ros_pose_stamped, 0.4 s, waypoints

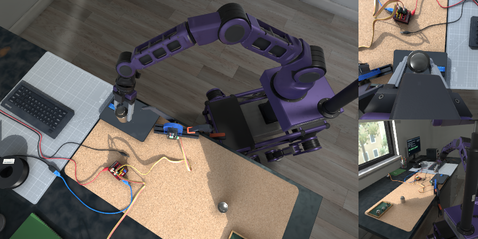R 722 -60 124, 31 29 -91, 68 -73 0, 51. Camera 603 351 1020, -10 -34 -93, -96 27 0
pose: {position: {x: 0.7217, y: -0.0600, z: 0.1235}, orientation: {x: -0.908, y: -0.358, z: -0.202, w: 0.081}}
gripper: {position: 0.0514}

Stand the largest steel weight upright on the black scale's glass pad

pose: {position: {x: 0.6872, y: -0.1132, z: 0.0810}, orientation: {x: -0.902, y: -0.372, z: -0.202, w: 0.084}}
gripper: {position: 0.0414}
